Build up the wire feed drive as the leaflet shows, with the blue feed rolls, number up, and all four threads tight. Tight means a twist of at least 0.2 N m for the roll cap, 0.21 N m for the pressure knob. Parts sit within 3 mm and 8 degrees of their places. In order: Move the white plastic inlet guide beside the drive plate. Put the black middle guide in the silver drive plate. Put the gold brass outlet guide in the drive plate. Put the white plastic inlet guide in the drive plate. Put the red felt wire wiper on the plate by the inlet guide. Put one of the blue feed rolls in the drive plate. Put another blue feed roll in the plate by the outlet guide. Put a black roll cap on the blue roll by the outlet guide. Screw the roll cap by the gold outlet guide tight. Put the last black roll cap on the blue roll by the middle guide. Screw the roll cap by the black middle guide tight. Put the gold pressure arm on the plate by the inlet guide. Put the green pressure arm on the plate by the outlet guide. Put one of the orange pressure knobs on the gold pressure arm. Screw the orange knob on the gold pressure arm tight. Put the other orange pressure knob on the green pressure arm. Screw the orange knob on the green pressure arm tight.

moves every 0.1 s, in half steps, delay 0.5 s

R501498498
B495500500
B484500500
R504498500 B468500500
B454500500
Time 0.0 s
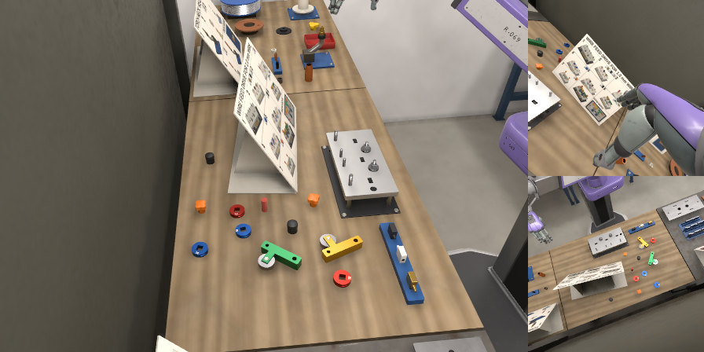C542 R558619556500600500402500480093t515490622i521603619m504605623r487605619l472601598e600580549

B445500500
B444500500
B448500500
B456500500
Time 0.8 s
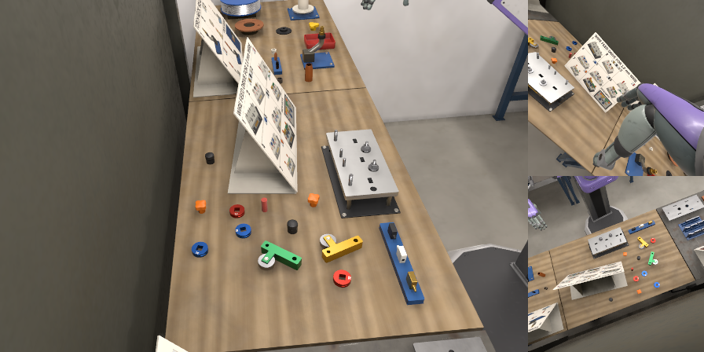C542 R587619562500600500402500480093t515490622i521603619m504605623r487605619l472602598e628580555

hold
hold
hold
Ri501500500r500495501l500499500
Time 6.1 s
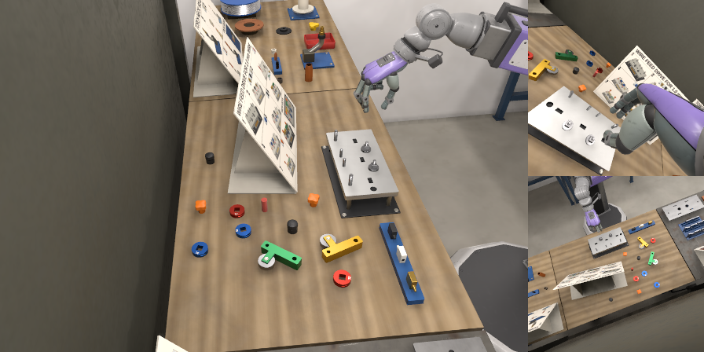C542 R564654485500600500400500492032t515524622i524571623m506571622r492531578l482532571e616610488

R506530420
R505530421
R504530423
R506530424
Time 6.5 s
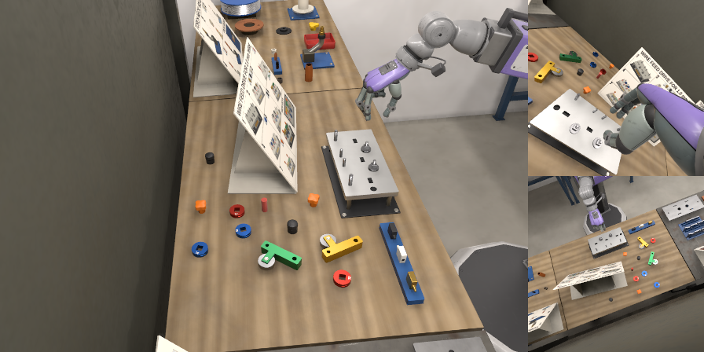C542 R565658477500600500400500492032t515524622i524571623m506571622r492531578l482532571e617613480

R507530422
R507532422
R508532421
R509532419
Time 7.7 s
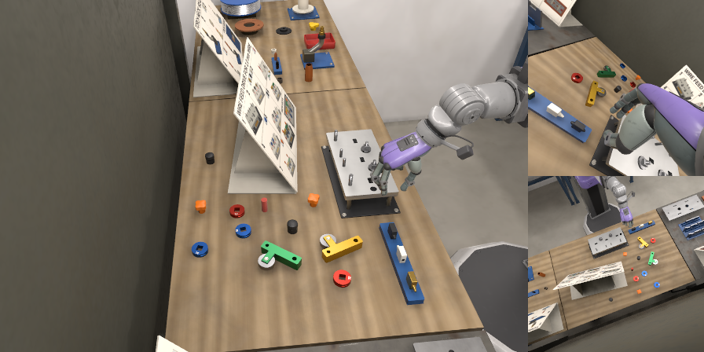C542 R568677428500600501400500492032t515524622i524571623m506571622r492531578l482532571e619629441

R505530475
R506520485
R503510495
hold
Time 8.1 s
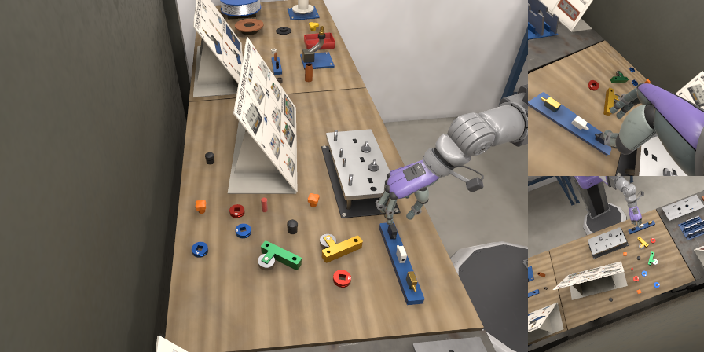C542 R569684413500600501400500492032t515524622i524571623m506571622r492531578l482532571e619635429

hold
hold
hold
R502502501t500502500i500499500m500499500
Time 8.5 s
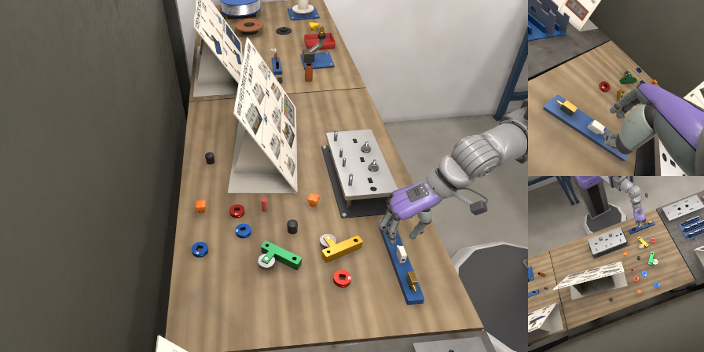C542 R570690408500600500400500492032t515524622i524571623m506571622r492531578l482532571e620639426

R504508498t500501500i500501500m500501500
R505516496t501510497i499496499m500496499r500499498l501500499
R506522494t500501500i500499500m500499500r500500499l500501500
R503528495t500500501i500501500m500501500
R503530495t501510497i500495499m500495498r500500498l501500499
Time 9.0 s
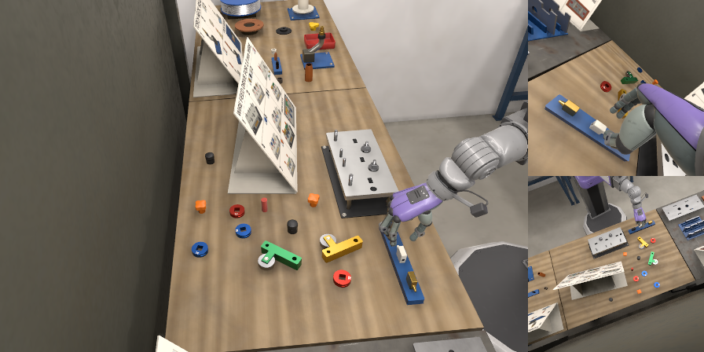C542 R570690408500600500400500492031t515524622i524571623m506571622r492531578l482532571e620639426

R501528498t500499500i500501500m500500501r500500501l501500501
R503524499t500498501i500501501m500501501r500500501
R503518502t500506499i500499500m500498500r500499499l501500499
R503510502t500497501i500501500m500499500r499500500l500501500
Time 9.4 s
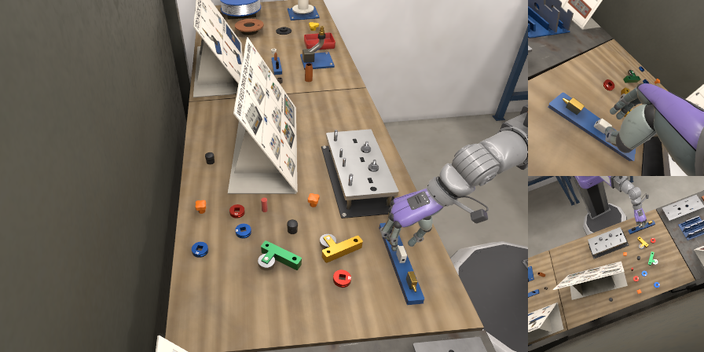C542 R571695406500600500400500492027t515528621i524570623m506570622r492531578l481532570e620643425

R501502503t500497501i500499500m500501500
Rt499493501m500501500l500500501
Rm500500501
hold
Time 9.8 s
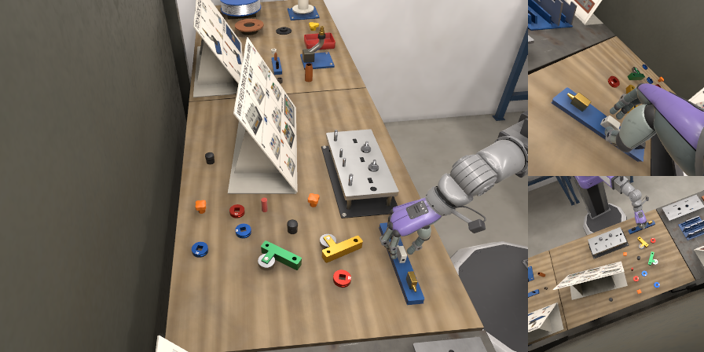C542 R571700406500600500400500492022t516531621i524569623m506569622r492531578l482532570e621647424

hold
Rt500504500i500497500m500497500
Rt500505500i500495500m500494499
Ri500495500m500494500
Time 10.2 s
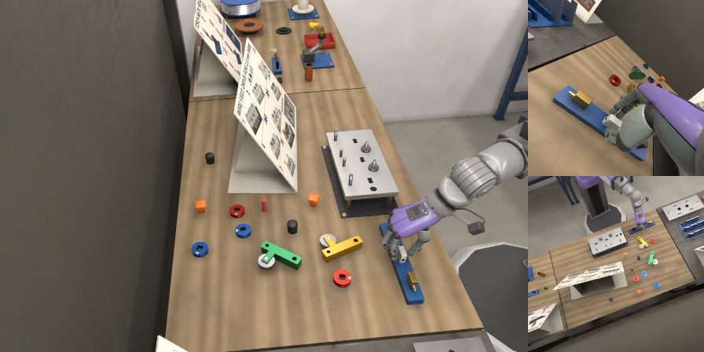C542 R571701406500600500400500492026t515527622i524568623m506568623r491531578l481532570e621648424

Rt500504500i500495499m500495500
Rt500504500i500495499m500495500
Rt500504500m500495500
Rt500504500i500499500m500497500
Rt500499500m500500499
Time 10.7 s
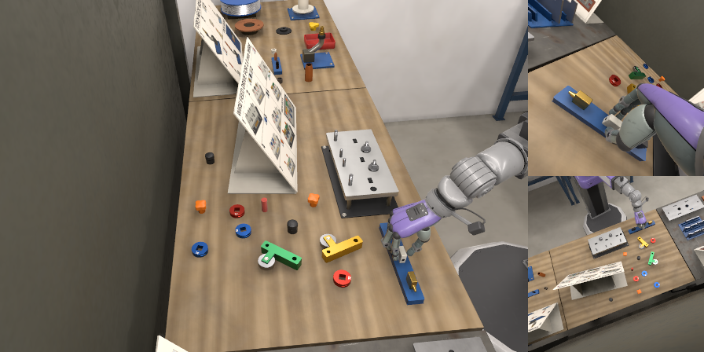C542 R571701406500600500400500492017t515531622i524564623m506563623r491531578l481532570e621648424

Ri500499500m500500499
Ri500498500
Ri500497500
Rt500503500i499500500
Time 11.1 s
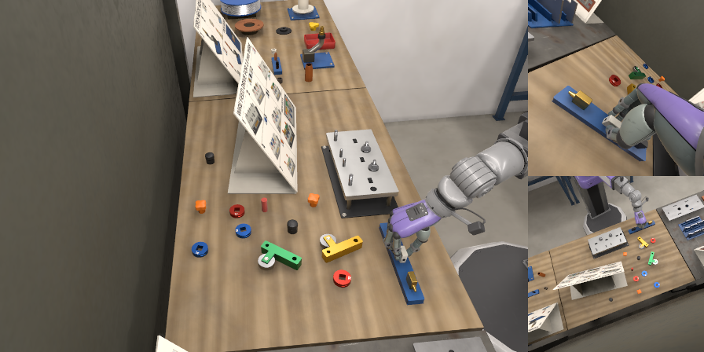C542 R571701406500600500400500492011t515534622i524560622m506559624r491531578l481532570e621647424

Rt501510497i499497499m500495498r501499498l501500499
Rt502518493i499493498m500491496r501499496l502499496
Rt502520491i499489497m499489495
Rt502519492r500499496l502500496
Ri498489497r500499496l502500496
